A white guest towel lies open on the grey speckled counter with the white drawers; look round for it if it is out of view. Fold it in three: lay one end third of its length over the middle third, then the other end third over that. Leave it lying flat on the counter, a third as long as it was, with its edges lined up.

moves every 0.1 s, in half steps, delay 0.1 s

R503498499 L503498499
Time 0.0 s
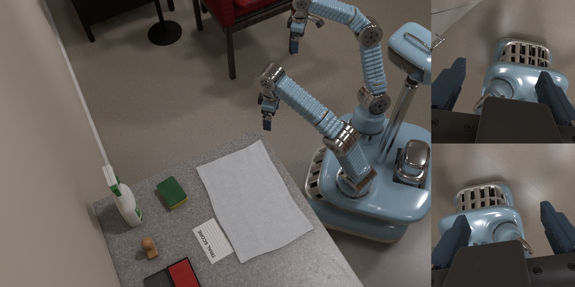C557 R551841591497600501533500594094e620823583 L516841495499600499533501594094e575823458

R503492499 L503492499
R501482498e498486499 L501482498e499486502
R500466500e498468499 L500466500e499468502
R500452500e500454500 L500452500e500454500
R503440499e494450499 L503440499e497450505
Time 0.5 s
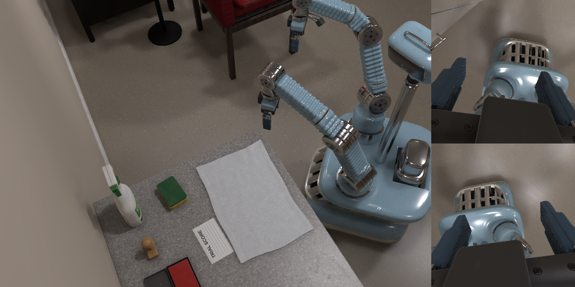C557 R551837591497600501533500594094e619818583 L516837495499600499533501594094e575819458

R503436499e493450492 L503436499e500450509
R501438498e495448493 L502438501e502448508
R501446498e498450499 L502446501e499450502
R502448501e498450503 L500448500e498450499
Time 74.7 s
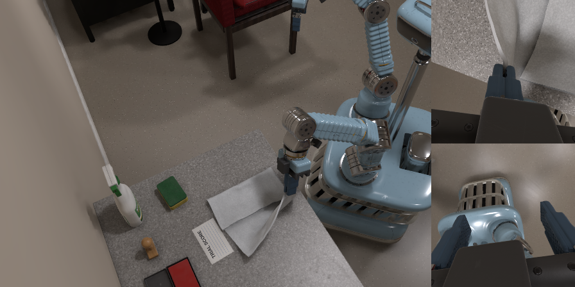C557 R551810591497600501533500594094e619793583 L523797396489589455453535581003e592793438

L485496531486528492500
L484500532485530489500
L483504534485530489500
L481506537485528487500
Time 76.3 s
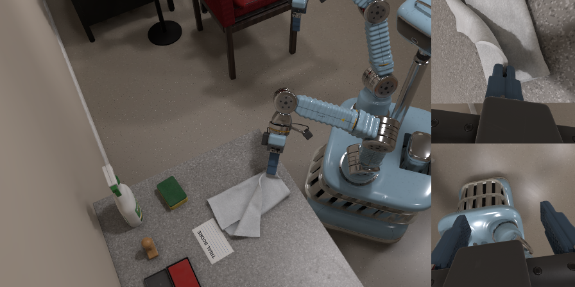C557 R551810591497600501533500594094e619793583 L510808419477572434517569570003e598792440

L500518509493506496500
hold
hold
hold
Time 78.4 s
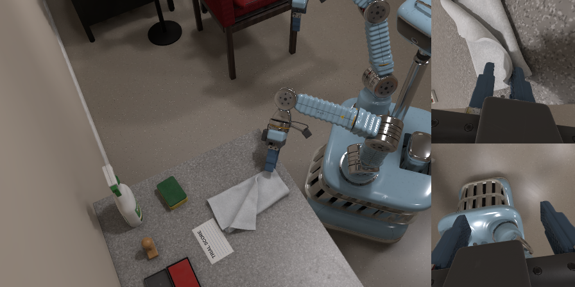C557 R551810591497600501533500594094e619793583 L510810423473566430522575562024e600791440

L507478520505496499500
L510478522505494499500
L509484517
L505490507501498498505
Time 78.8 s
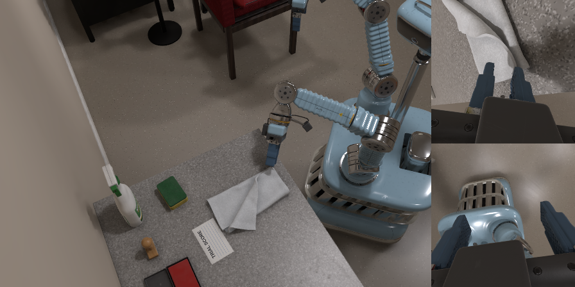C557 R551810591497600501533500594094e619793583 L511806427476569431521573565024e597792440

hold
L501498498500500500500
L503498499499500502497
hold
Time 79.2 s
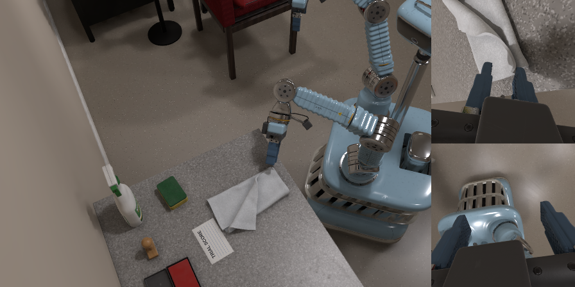C557 R551810591497600501533500594094e619793583 L511806427476569431521573565026e597792440

L502496501500500500500
hold
hold
hold
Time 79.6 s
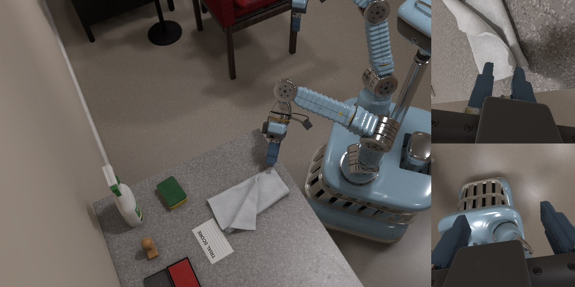C557 R551810591497600501533500594094e619793583 L511806427476569431521573565026e597792440

L502488497506496501504
L502480497510494503500
L501474494514492503500
L502474492516492504500
L501480489516490504500
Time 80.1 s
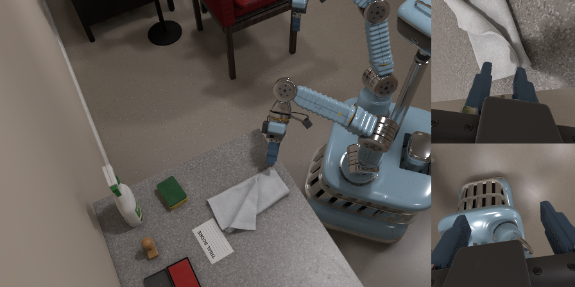C557 R551810591497600501533500594094e620793583 L511804427477572434518569570030e595792440

L502484488515490506500
L499490486517488507500
L500492479518488508504
L499494474520486509500
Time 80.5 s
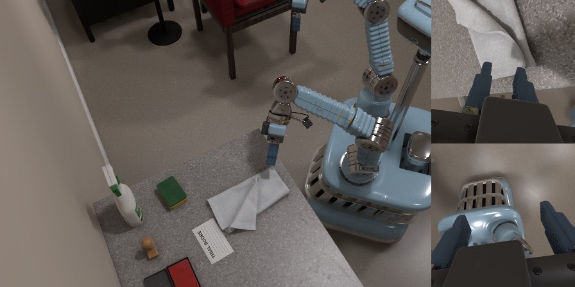C557 R551810591497600501533500594094e620793583 L511801424479578441511562578030e593792440

L498494467519484511500
L497494461521480512500
L494496455520480514500
L493498452522480515500
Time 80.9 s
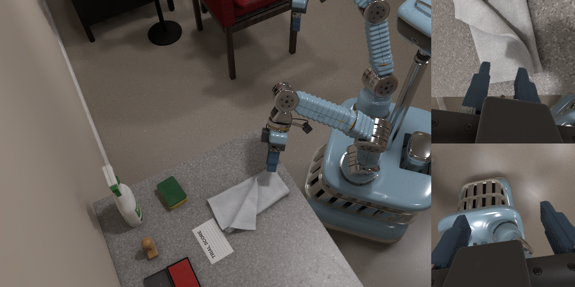C557 R551810591497600501533500594094e620793583 L510800417480585451497550587034e590792440

L491498451519480515500
L491496451519478515500
L490496453519478515500
L492496454517478514500
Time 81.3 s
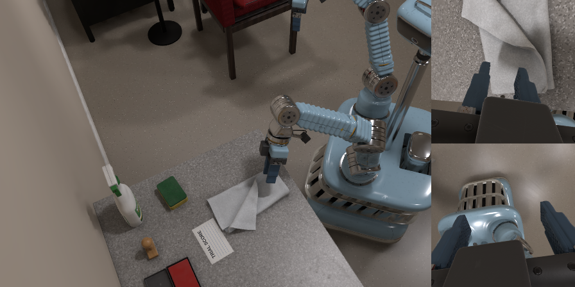C557 R551810591497600501533500594094e620793583 L509800409478588458483539591034e589793439

L491496456516480516500
L492496458514480515500
L490498462513480514500
L489500464514480512500
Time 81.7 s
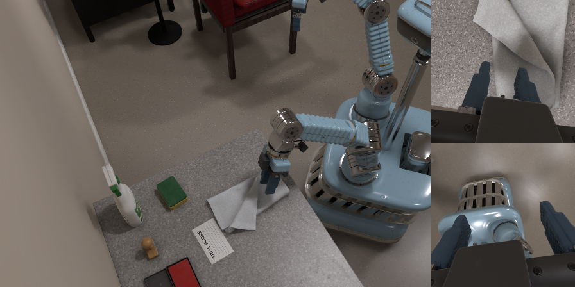C557 R551810591497600501533500594094e620793583 L507800400474590465467526591034e585794437

L490502462513482514500
L490506465513482514500
L490506465511482513500
L487508467511482513500
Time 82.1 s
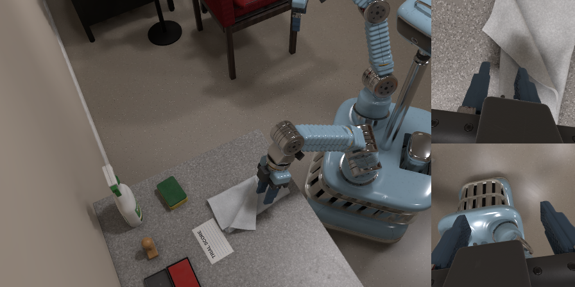C557 R551810591497600501533500594094e620793583 L504802393471591470454514588034e581796436

L485512466511482513500
L487514467511482513500
L487514467511482513500
L487516470509482512500
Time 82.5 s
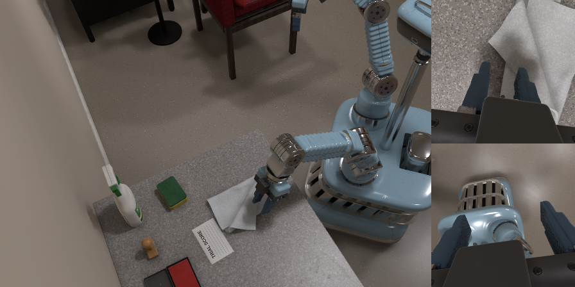C557 R551810591497600501533500594094e620793583 L501805386466590474442502582034e578798433

L487518470509482512500
L487518470509484512500
L487518470509486512500
L491512479
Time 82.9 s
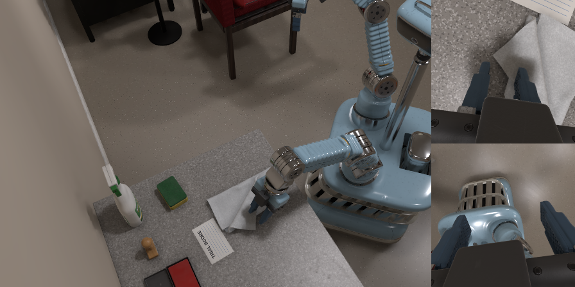C557 R551810591497600501533500594094e620793583 L499808381463590475435494575034e578798432

L496504491502496504500
hold
hold
hold
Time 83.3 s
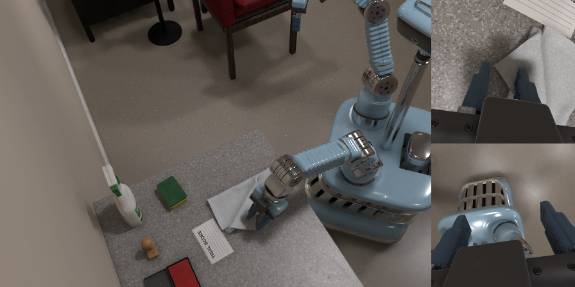C557 R551810591497600501533500594094e620793583 L497810378461589476432489572034e577799431

L503498499
L499502497
L496506495502500501500
L494512494504500500500
L493514492504500500500
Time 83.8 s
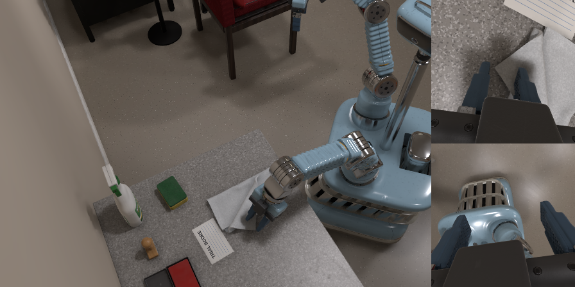C557 R551810591497600501533500594094e620793583 L496812377461589477432489572034e576799431

L494516490504500500500
L494514490503500502500
L494514490504500500500
L497510494
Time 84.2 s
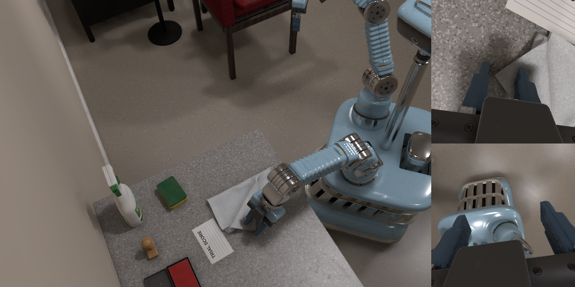C557 R551810591497600501533500594094e620793583 L495816375461590480432486572034e575801429

L498506496503500499500
hold
hold
hold
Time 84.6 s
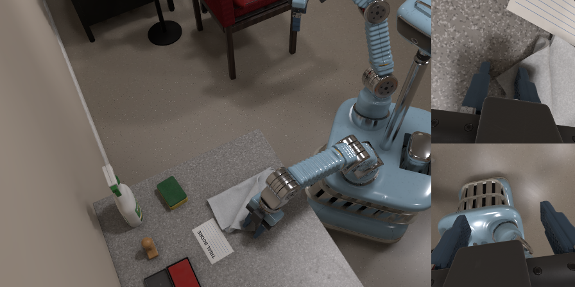C557 R551810591497600501533500594094e620793583 L494817374461590481432486572034e573801429

L502498501
L503500499
hold
hold
L501500503500500500496
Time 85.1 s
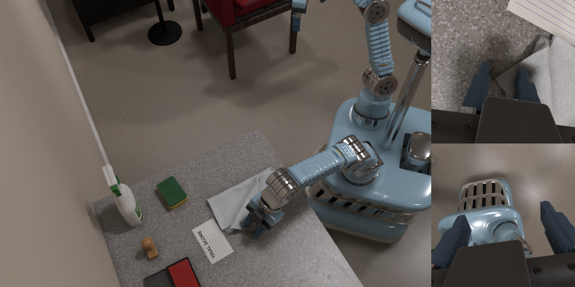C557 R551810591497600501533500594094e620793583 L494817374461590481432486572034e574801429

L500500504500500500492
L497498505
L497496505502502501496
L496496507
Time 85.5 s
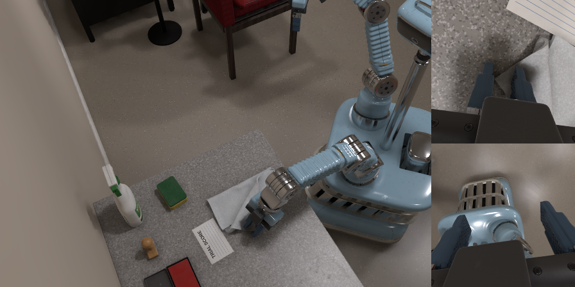C557 R551810591497600501533500594094e619793583 L494817374461590481432486572022e574801429

L499496506499500502496
L499494506
L500494504500500500496
L497494505
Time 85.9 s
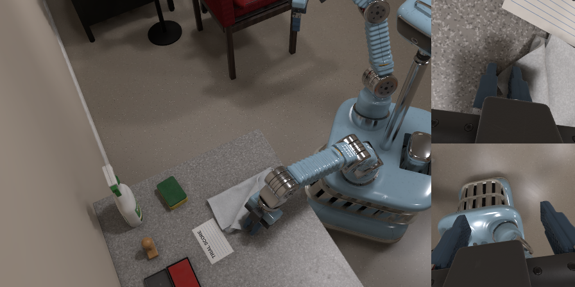C557 R551810591497600501533500594094e620793583 L493817375460590481432486572014e574801429

hold
L500496504
hold
hold
hold
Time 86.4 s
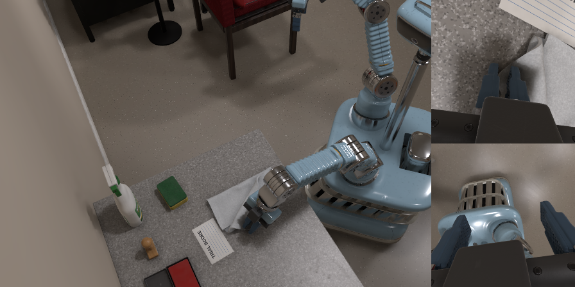C557 R551810591497600501533500594094e620793583 L492817376461590481432485572014e573802429

L503498502
L504498505501500498500
L506500506503500499500
L504500505504500500496
L502498501503500502500
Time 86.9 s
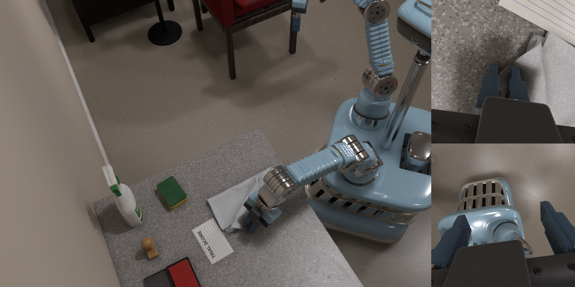C557 R551810591497600501533500594094e620793583 L493818376461590482432485572014e573801429

L499498502502500501495
L498498503
L498496503500500500495
L500496504
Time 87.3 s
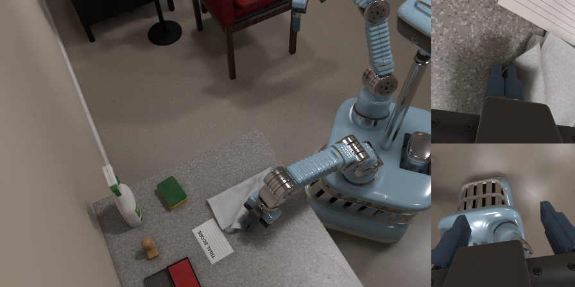C557 R551810591497600501533500594094e620793583 L492818377460590484432483572003e573802429

hold
L501498503
hold
hold
L502488501495502501500
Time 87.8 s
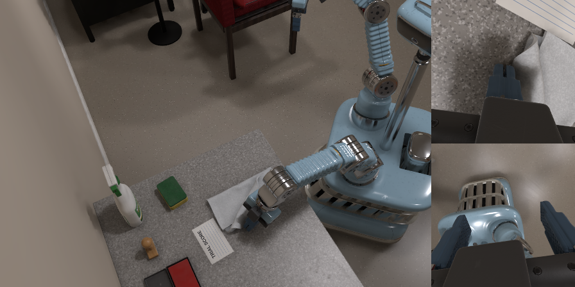C557 R551810591497600501533500594094e619793583 L492818377461590484432483572002e573802429

L501480503490502501500
L501472503486504501500
L500470504484504500500
L498470503482504499500
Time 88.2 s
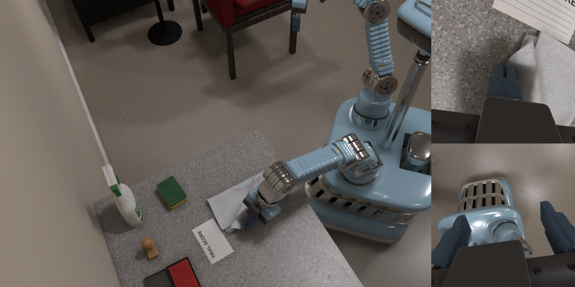C557 R551810591497600501533500594094e619793583 L492814378460589478434489574002e573801430

L495470504480504498500
L492470507478504499500
L491470508478506499500
L493476508484504500500
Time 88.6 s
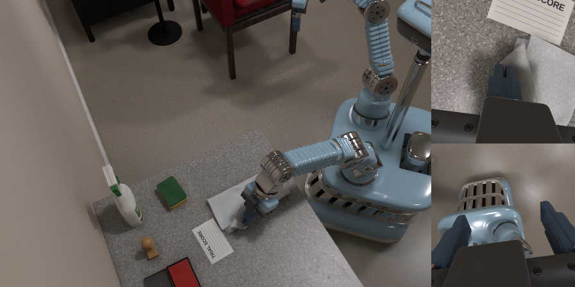C557 R551810591497600501533500594094e620793583 L490810378460586468436498577002e573800432

hold
hold
hold
hold
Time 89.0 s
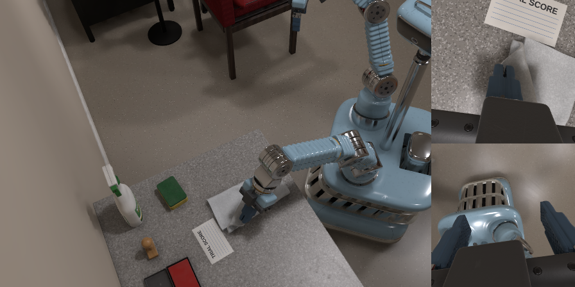C557 R551810591497600501533500594094e620793583 L489808379460584465437502577002e574800433

hold
hold
L492486509489504499500
L481474517479506497500
L473470524471508498500
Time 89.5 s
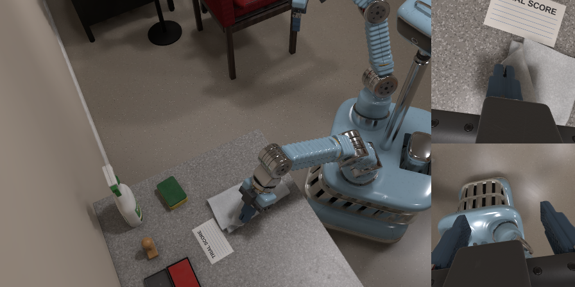C557 R551810591497600501533500594094e620793583 L488807380459583462438505578002e573799433

L473474524472508496500
L474480522475508495500
L475486520478508494500
L473488519480506495500
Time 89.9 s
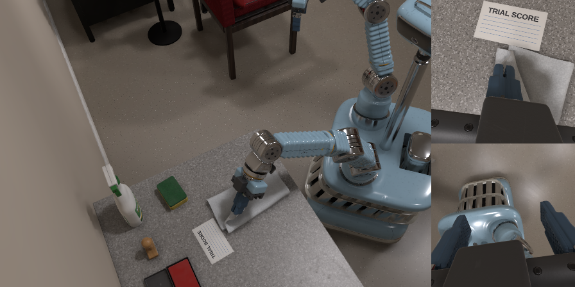C557 R551810591497600501533500594094e620793583 L483802384460577451442520579002e571799436

L475488520480506495500
L472490521481506496500
L473492519482506495500
L473494519483504493500
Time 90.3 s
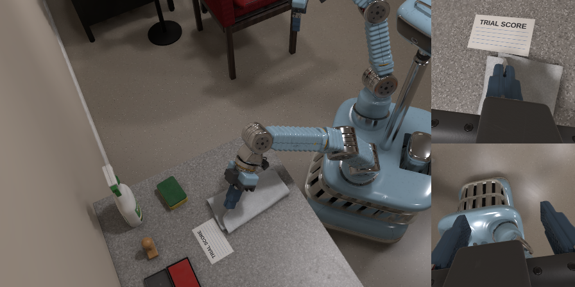C557 R551810591497600501533500594094e620793583 L477801388460572443446532578002e569800438

L472496521482504492500
L469500522480504491500e470514508
L467502522481506489500
L465508521481506489500
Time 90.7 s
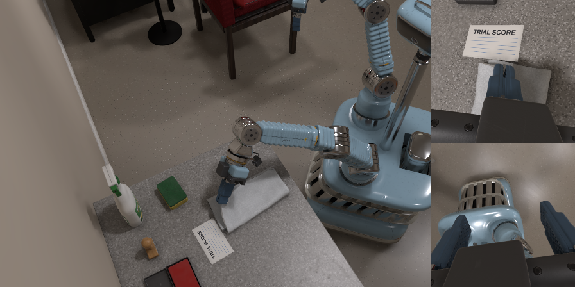C557 R551810591497600501533500594094e620793583 L470801392462566435452546575002e562802441

L466510524481506489500
L468512523481506489500
L475512520483504490500
L478512518484504491500
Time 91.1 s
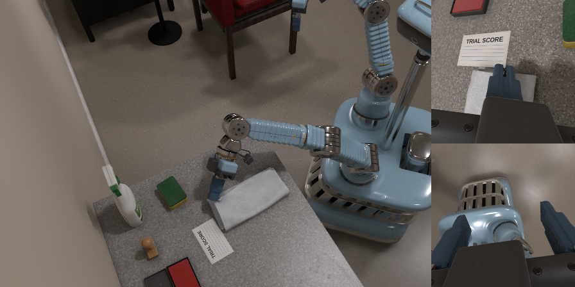C557 R551810591497600501533500594094e620793583 L465804396464562430457556571002e558804443

L482512515486504492500
L486512513489502491500
L487510511491502492500
L491510508492500493500
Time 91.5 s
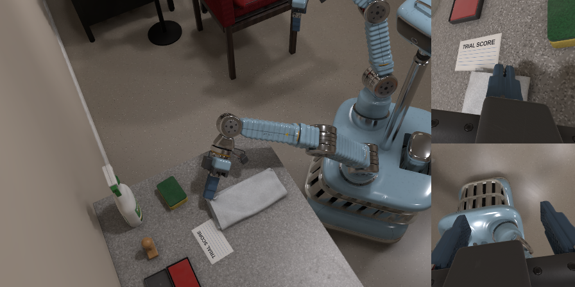C557 R551810591497600501533500594094e620793583 L460807399466557425462565566002e554806446

L496510507493500496500
L499508506
hold
hold
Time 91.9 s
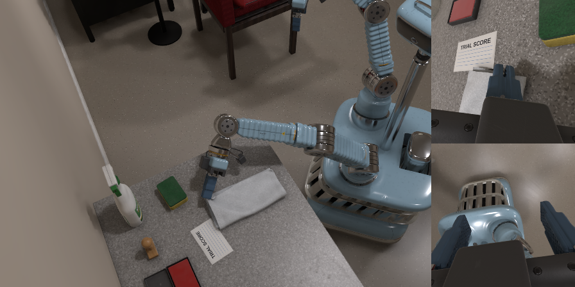C557 R551810591497600501533500594094e620793583 L459809400468555423464567564002e553806446

hold
L500498500
L499502502
L496504502
L498502503
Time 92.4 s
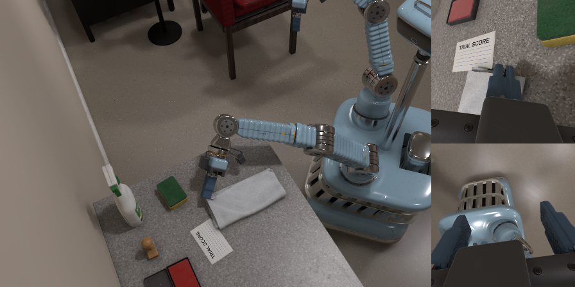C557 R551810591497600501533500594094e620793583 L459810400468555423464567564002e553806446

hold
L502498501
hold
L502496501
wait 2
L503494499500500500515
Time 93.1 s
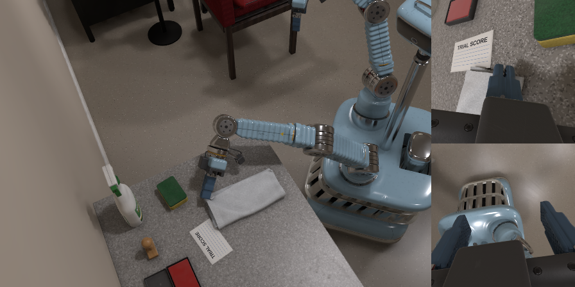C557 R551810591497600501533500594094e620793583 L458810401467556423464567564002e553807446

L503492499500500500518
L503490502
L506488506
L507484508
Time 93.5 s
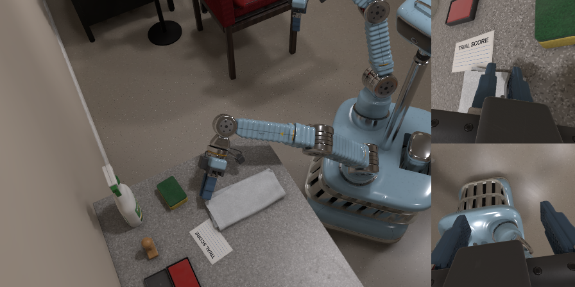C557 R551810591497600501533500594094e620793583 L459809401468556424464567564020e552807446

L508482509500500500503
L507482511500502500500
L508482514502504501500
L509480517
